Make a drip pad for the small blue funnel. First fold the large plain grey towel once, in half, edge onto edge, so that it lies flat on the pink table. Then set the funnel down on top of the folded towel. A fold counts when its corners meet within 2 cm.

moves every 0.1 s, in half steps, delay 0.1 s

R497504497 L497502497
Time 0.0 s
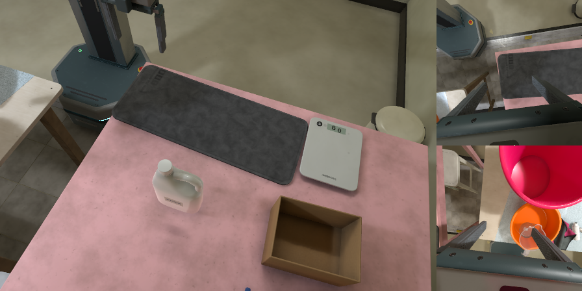C560 R314642384500600500405500532128e264588449 L449653415500600499595500469128e501609474

L497502497
R498502499 L497502500
L499504502500504500500
L497506500500506500500
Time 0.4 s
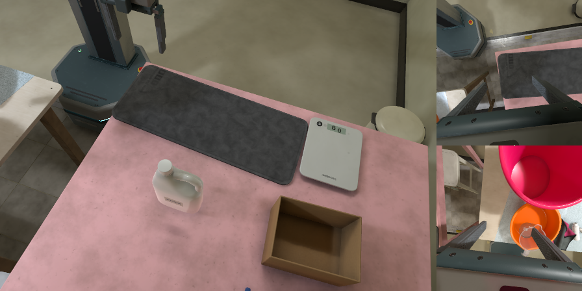C560 R314642384500600500405500532128e264588449 L449653415500600499595500469128e501609474

L495510496500508500500
L494514495500510500500
L494516492500514500500
L492518491500516500500
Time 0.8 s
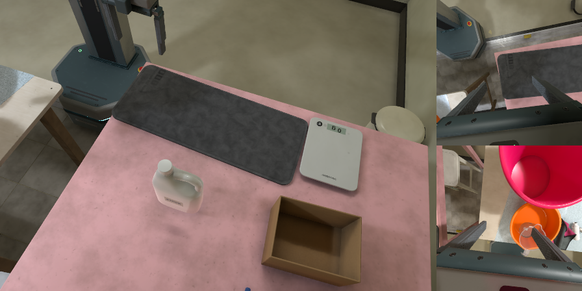C560 R314642384500600500405500532128e264588449 L449654415499600499593500464128e501609475

L491520492500518500500
Re490488505 L491522492502520501500e502522510
L490524494502524501500e504522511
L491526492502528501500e501524511
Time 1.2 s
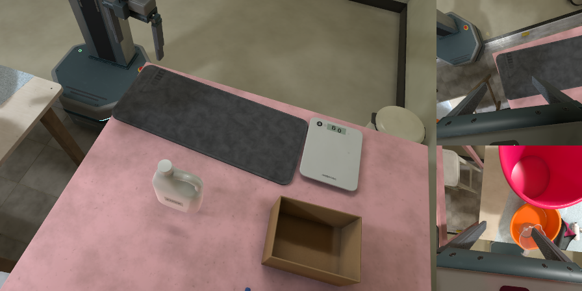C560 R314642384500600500405500532128e264588449 L448657414499600500589500454128e501609474

L488530492500530500500e502524510
L488532492500530500500e504526511
Re489492504 L487532491500532500500e503530508
L487532491500534500500e502528507
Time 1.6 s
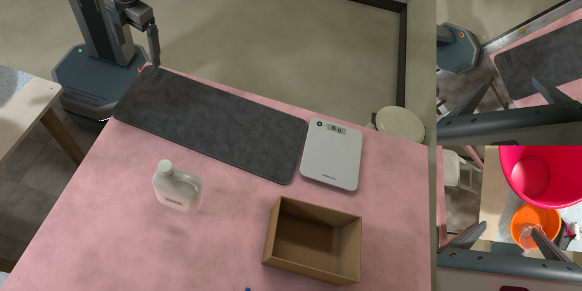C560 R314642384500600500405500532128e264588449 L447662413499600500580501440128e501610473

L485534490499536502500e500528506
Re490490505 L482540490499538502500e502534507
Re490486505 L481538489499538502500e502530504
L479536487499538502500e502522504
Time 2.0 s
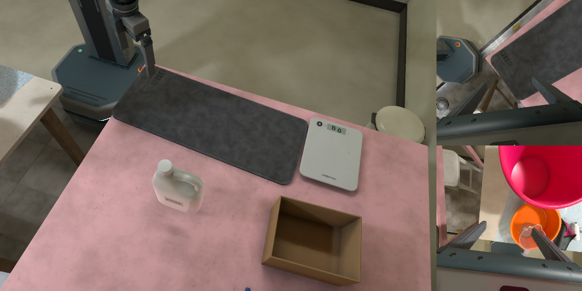C560 R314642384500600500405500532128e264588449 L445668412498600500566501425128e500610472

L478538486499540502500e500514503
L479538487499540502500
Re489490504 L494584510508540497500e501598508
L482536490500540500500e499618504
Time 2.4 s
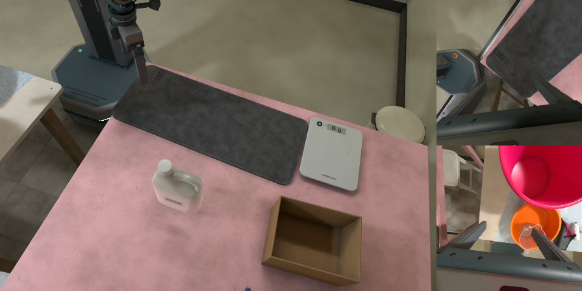C560 R314642384500600500405500532128e264588449 L443675411498600500545501411128e499605471

L479534487499542502500e496606499
L467530480497550500500e495580493
L463536479497552500500e492540488
L472534484498546499500e500482494
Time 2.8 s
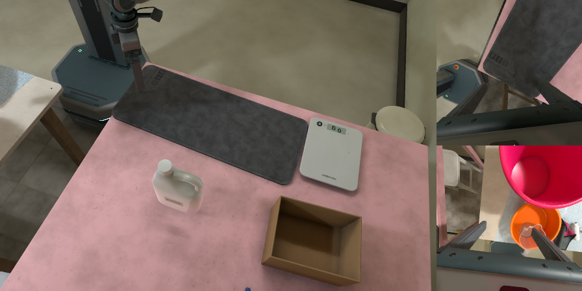C560 R314642384500600500405500532128e264588449 L442680411498600500526501403128e499619471

R497504497 L484534494501538498500e509452505
L490530496500536500500e511446509
L493530496500534500500e509450508
L491528498500534500500e508456507
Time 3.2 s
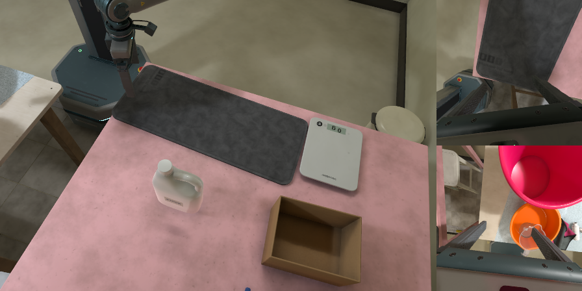C560 R314642384500600500405500532128e264588449 L439685410499600500502500400128e497622468

R498502496 L490526496498532499500e508460507
L490524496498530499500e509468511
L493522496498528499500e509470511
L494520498500526500500e508470509
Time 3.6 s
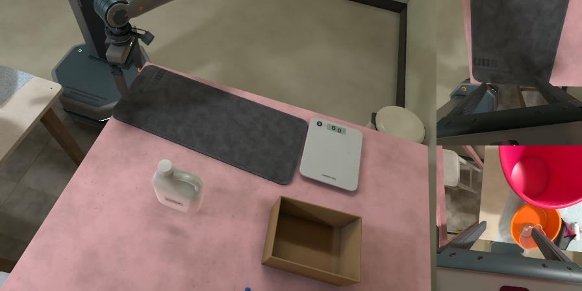C560 R314642384500600500405500532128e264588449 L438690410499600500481500402128e497620467

L494518498500524500500e508470509
L494516498500520500500e506472508
L494514498498518499500
L496512499498514499500
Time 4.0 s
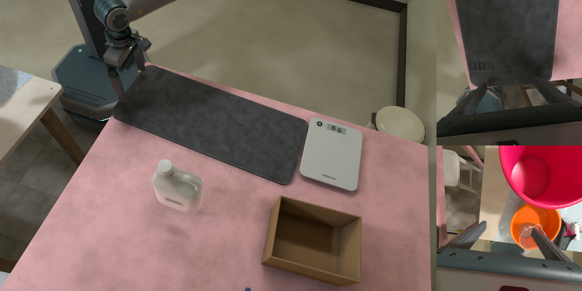C560 R314642384500600500405500532128e264588449 L437692410499600500470500405128e497619466

L496510499500512500500
L497508497500508500500
L497508497500506500500
hold
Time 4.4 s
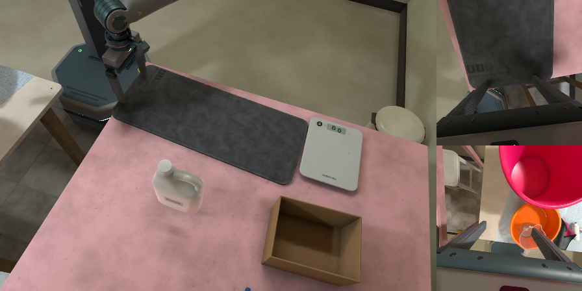C560 R314642384500600500405500532128e264588449 L437693410500600500463500407128e497619466

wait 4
L497502497
hold
hold
L497504495501500498460
L497510495501500498460
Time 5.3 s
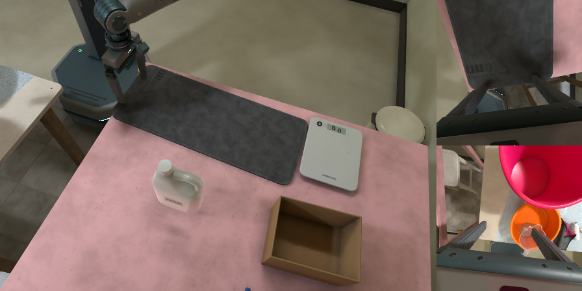C560 R314642384500600500405500532128e264588449 L437694410500600500463500407128e497620466

L495514493500500500460
L495516493500500500460
L495516493500502500460
L497516495500502500477
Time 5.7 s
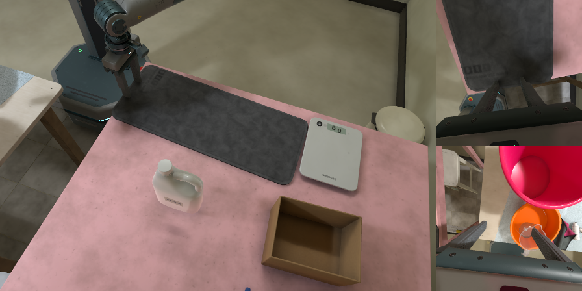C560 R314642384500600500405500532128e264588449 L436696409500600500463500407048e496621465

L497516495
L498516496
L497500497
hold
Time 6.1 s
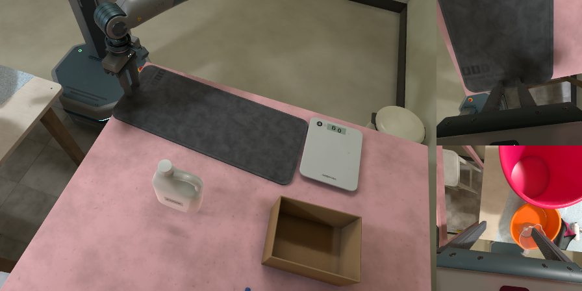C560 R314642384500600500405500532128e264588449 L436697408500600500462500408036e496622464

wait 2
L498502499
R497502497
L500504497500500500492
L500506497
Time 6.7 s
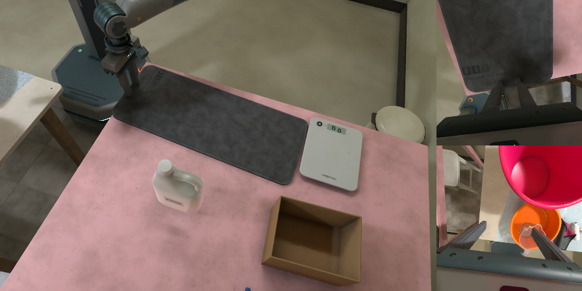C560 R314642384500600500405500532128e264588449 L436696408500600500462500408036e496622464

L500508497
L500508497
L500508497501498498492
hold
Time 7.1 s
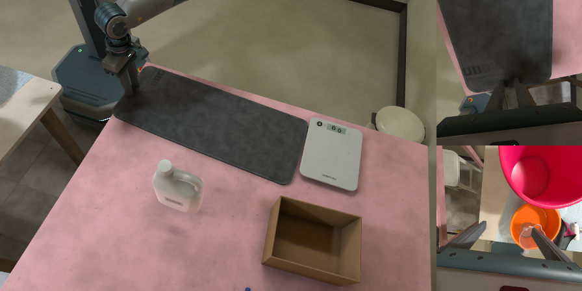C560 R314642384500600500405500532128e264588449 L436697408499600500462500408028e496621464

hold
L500508497500500500500
L500508497500500500492
L500506497
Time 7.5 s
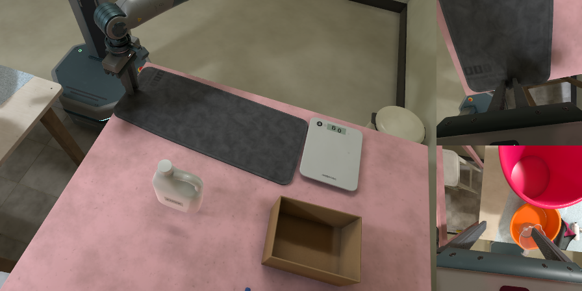C560 R314642384500600500405500532128e264588449 L436697408500600500462500407020e496622464

hold
L500508497
L500508497500500500494
L500508497498500499494
L500506497
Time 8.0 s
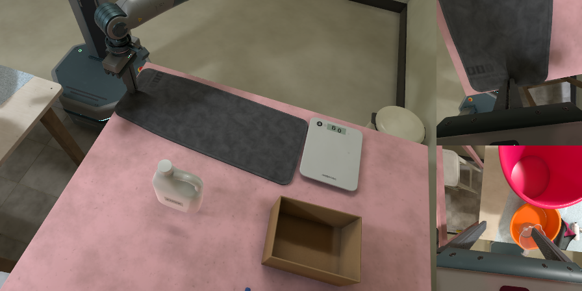C560 R314642384500600500405500532128e264588449 L436697408499600500462500407005e496622464

hold
L500508497
hold
hold
hold
hold
hold
hold
L500506497
hold
L500508497
hold
hold
hold
hold
L500506497
hold
L500508497
hold
hold
hold
hold
hold
hold
L500506497
hold
L500508497
hold
hold
hold
hold
hold
hold
hold
L500506497
hold
L500508497
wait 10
L500506497
hold
L500508497
hold
hold
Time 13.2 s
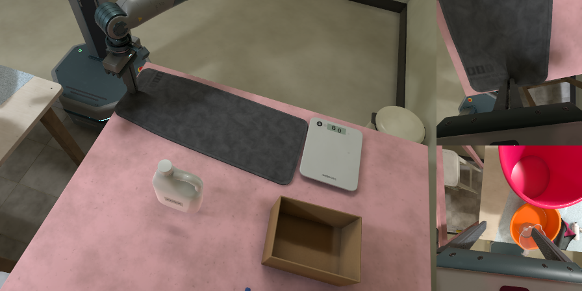C560 R314642384500600500405500532128e264588449 L437697408500600499462499407005e496621465

hold
L515492492
L532476485
L559454474
L577438466
L596436459
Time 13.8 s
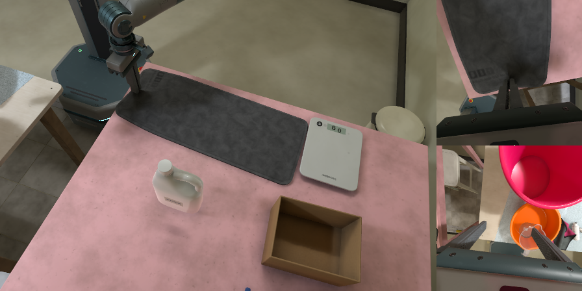C560 R314642384500600500405500532128e264588449 L441693406500600500462500407005e497619466

L606446454
L611460451
L615470449501500498500
L618480449
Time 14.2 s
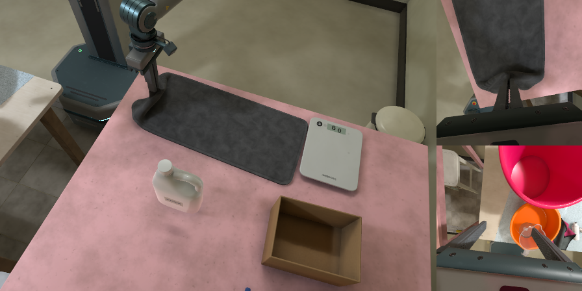C560 R314642384500600500405500532128e264588449 L459684399500600500462500407005e499612470

L619486447500500497500
L621490446497500495500
L621494446497500492500
L622500447495500488500
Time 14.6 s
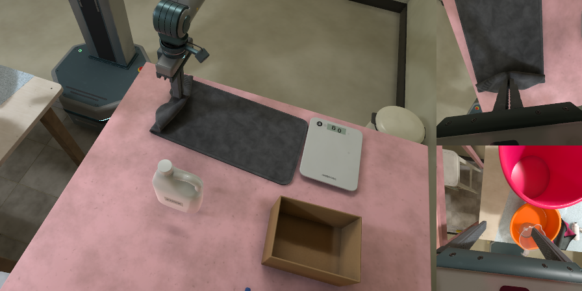C560 R314642384500600500405500532128e264588449 L482680390500600500462500407005e499612470

L622504447495500488500
L625504444495500485500
L623506443495500485500
L625508444493500483500
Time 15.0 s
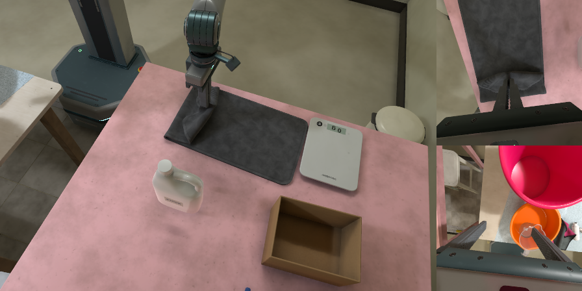C560 R314642384500600500405500532128e264588449 L500680383505600498462500407005e497616466

L625510444492500482500
L626514443490500478500
L626518443489500472500
L628526441486500467500
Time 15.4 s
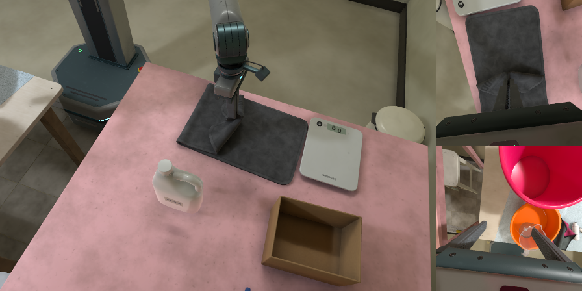C560 R314642384500600500405500532128e264588449 L521682374513599494462500407005e492622458

L626528443486500464500
L614528448486500464500
L595524455488500468500
L571518464489500472500
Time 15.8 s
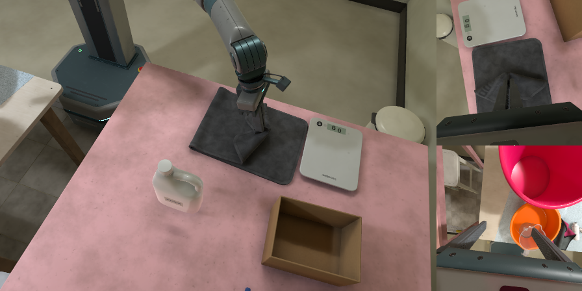C560 R314642384500600500405500532128e264588449 L541686366529595488462500407005e485625449

L550514472491500479500
L530508481
hold
hold
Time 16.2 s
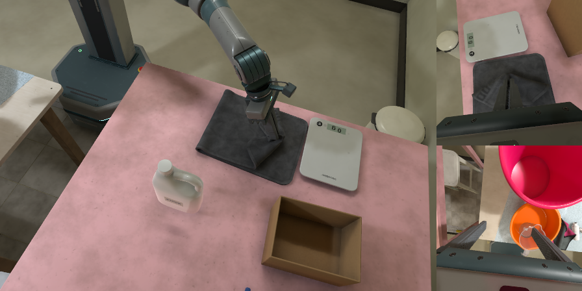C560 R314642384500600500405500532128e264588449 L551689362540590483462500407005e481627445

hold
hold
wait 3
L502502494
hold
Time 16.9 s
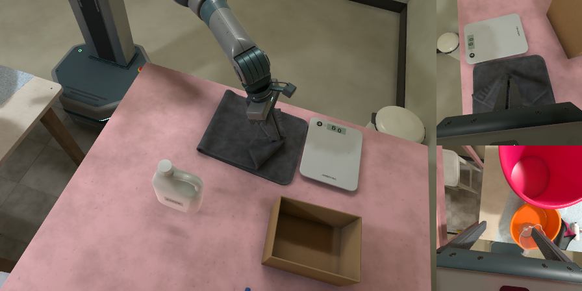C560 R314642384500600500405500532128e264588449 L552689362541590483462500407005e481627444

L501502493
hold
hold
L501502496
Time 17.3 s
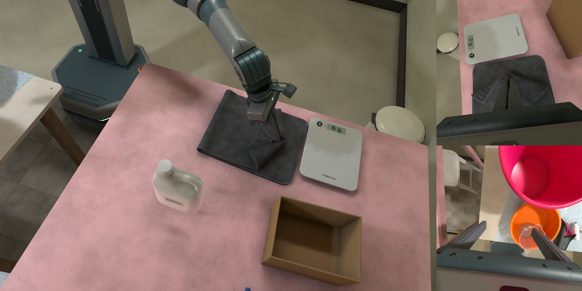C560 R314642384500600500405500532128e264588449 L552689361541590483462500407005e481627444

L501502496500500500511
hold
hold
hold
L501500496500500500514
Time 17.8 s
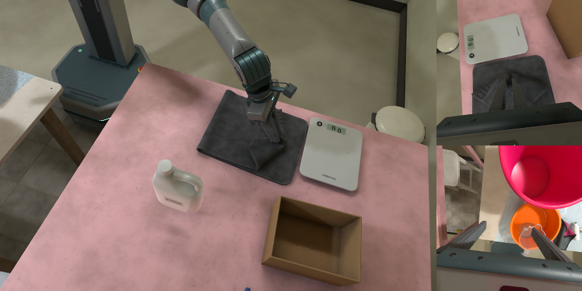C560 R314642384500600500405500532128e264588449 L552689361541590483462500407016e481627444

L501498496
L498492496500500500514
L485482503503500505500
L467474511507500514510
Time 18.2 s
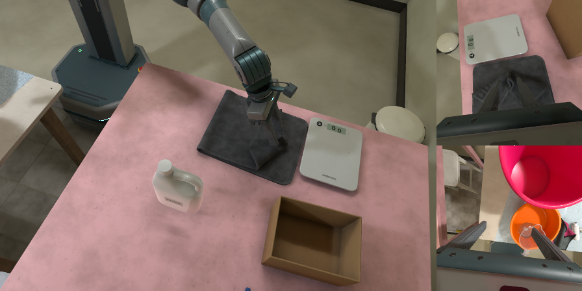C560 R314642384500600500405500532128e264588449 L552688361541590483462500408044e481626444

L434472525510500525500e538476541
L406480538514500533505e545478552
L386494547517500536500e548482560
L382510548517500536500
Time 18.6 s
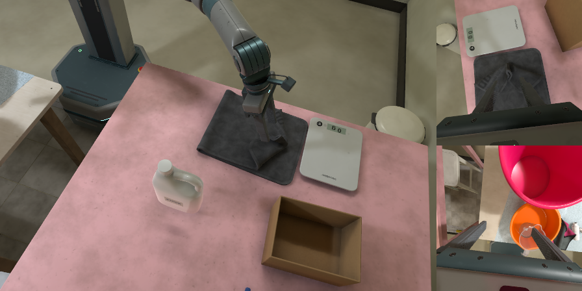C560 R314642384500600500405500532128e264588449 L541683366528595488462499407059e486623450

L395540542514500530500
L421566530509500521509
L483566504503500503500
L545550478495500485508
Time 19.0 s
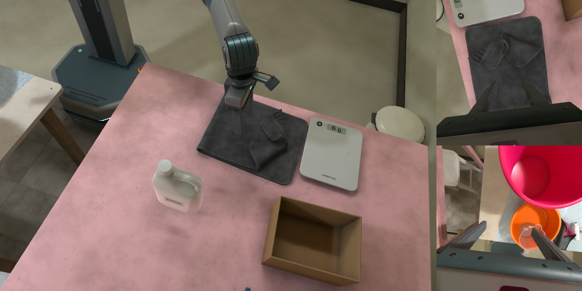C560 R314642384500600500405500532128e264588449 L526688372515599494462500408068e490624455

L592526458489500472500
L613510449485500466517
L619500447483500462500
L618496449481500457522
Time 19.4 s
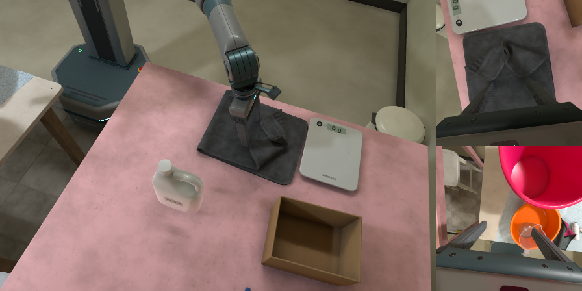C560 R314642384500600500405500532128e264588449 L536694368525596490462500408093e486627451

L607496452481500455500
L596496456481500452512
L584496461481500452500
L575496465481500452500
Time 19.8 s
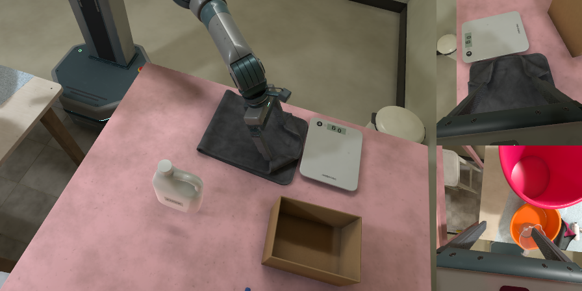C560 R314642384500600500405500532128e264588449 L554694360547586481462500407127e482629446

L567496468481500452500
L559492472481500455500
L549470474483502462500
L535444478488502474495
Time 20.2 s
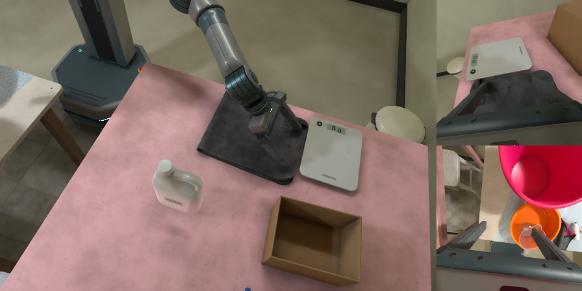C560 R314642384500600500405500532128e264588449 L566693356568568473463500407127e481634447

L497424485497500492500
L456420493503500508491
L418428500509500521500
L398440505512500526492
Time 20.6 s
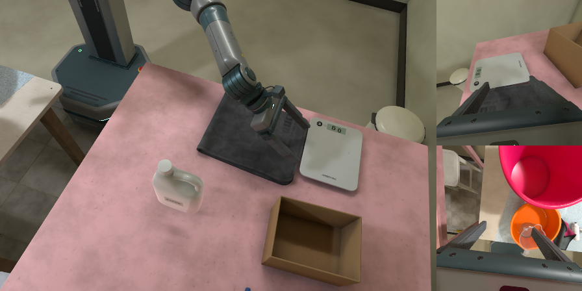C560 R314642384500600500405500532128e264588449 L567682353573561470462500407114e484631449

L387450505512500529500
L386454507513500527496
L395460505510500525500
L413466506510500522500
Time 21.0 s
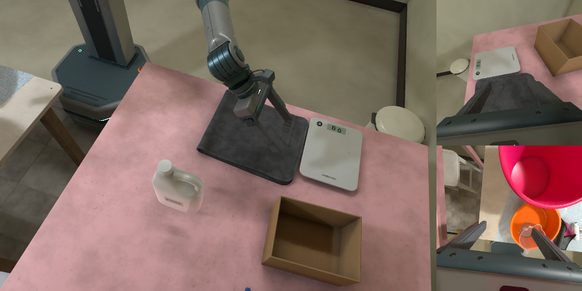C560 R314642384500600500405500532128e264588449 L547671355562574474462500407102e488624453

L436476503507500517500
L456484502505500512500
L474492499
L487498500502500504497
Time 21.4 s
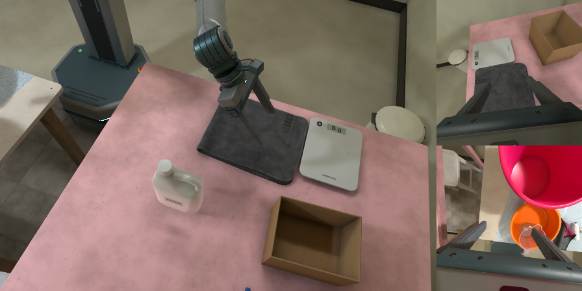C560 R314642384500600500405500532128e264588449 L538667356556580477462500408102e488623452

L494500498502500501500
hold
hold
hold
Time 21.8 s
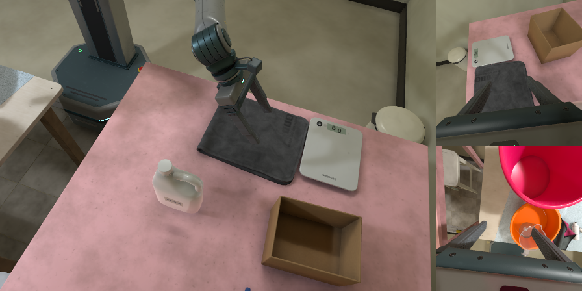C560 R314642384500600500405500532128e264588449 L536666356554581477462500408099e488623452

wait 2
L480498496500500497500
L454494495500498494500
L420486492497498492500e516486519
L396482489495498488500e511490512
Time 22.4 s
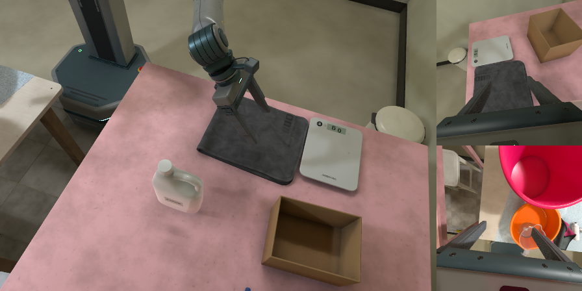C560 R314642384500600500405500532128e264588449 L534666355555580477462500407099e488623452

L382478490495498488500
L374478489496498486500
L373478488496498486500
L371476487495498485500
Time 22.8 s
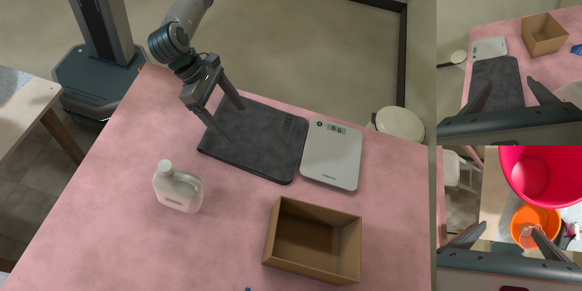C560 R314642384500600500405500532128e264588449 L515662354561575476463500407099e487623451

L371478487493498486500
L373478485495498488500
L376482475495498488500
L380486462496498486503
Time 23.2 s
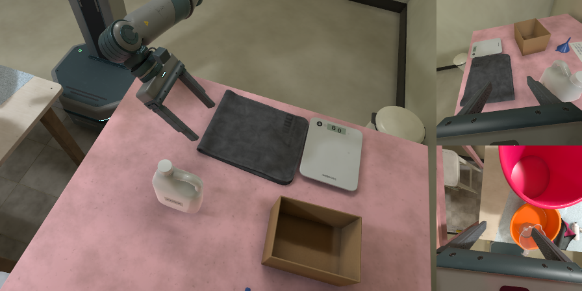C560 R314642384500600500405500532128e264588449 L494658352567569474464500407099e481627444

L387496442496498486500
L397504424496498489500
L412512406498498490500
L424518398497498492500
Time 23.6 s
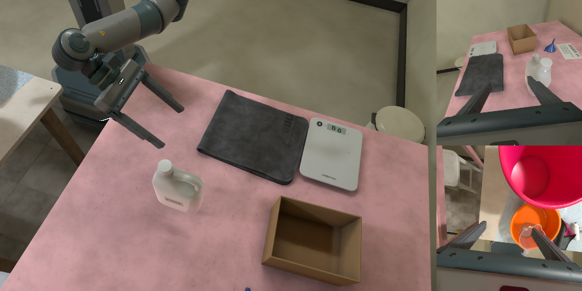C560 R314642384500600500405500532128e264588449 L475656344572563473465500406102e467631432

L440518404497500492500
L451516418
L466512439
L475510455497502497500
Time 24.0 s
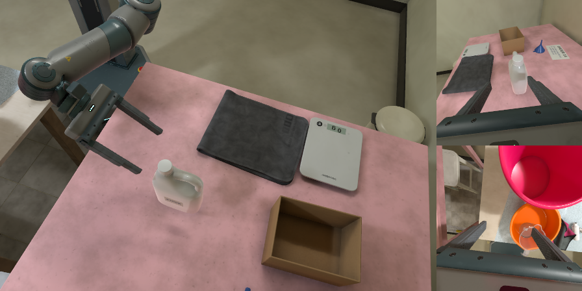C560 R314642384500600500405500532128e264588449 L464659328575560473466500406102e448632420

L487508473
hold
hold
L498502496
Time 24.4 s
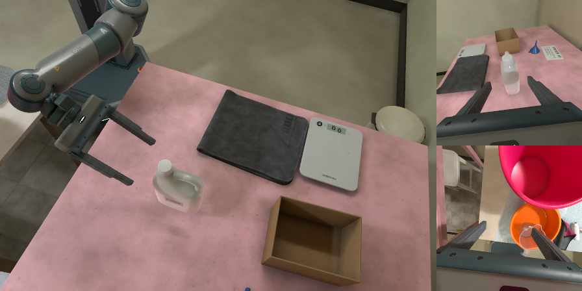C560 R314642384500600500405500532128e264588449 L461660323576559472466500406102e442632417

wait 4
L497504497
hold
hold
L512512489
L528524482
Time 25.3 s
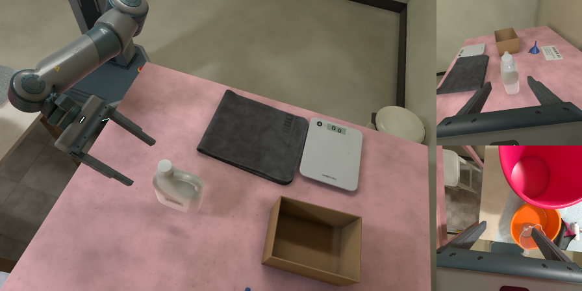C560 R314642384500600500405500532128e264588449 L461660323576559472465500406102e442632417

L552542473
L567554465500500500497
L578562462
L580564463500500500493
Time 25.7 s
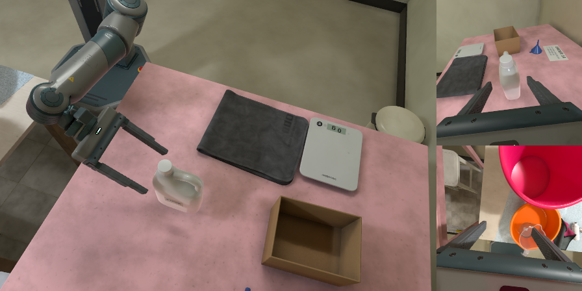C560 R314642384500600500405500532128e264588449 L470666319576559473466500406099e441633417

L571560466
L559550472500502500496
L542538476
L528526479
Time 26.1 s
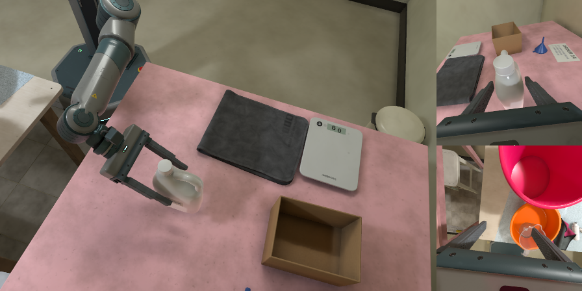C560 R314642384500600500405500532128e264588449 L482676315576559473466500406088e437633415

L516516485
hold
hold
L499502492498500499460
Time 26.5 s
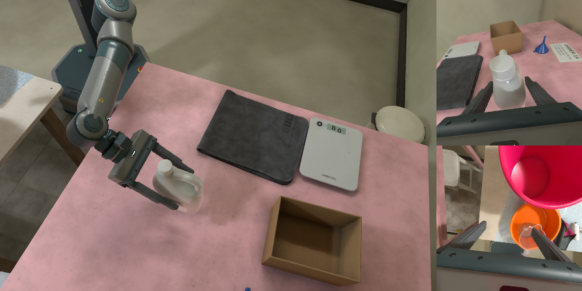C560 R314642384500600500405500532128e264588449 L485678313576559472466500406088e434633414

L498502493498500499460
L498504493500500500460
L498504493500500500490
L498504493500500500490
L498504493500500500490
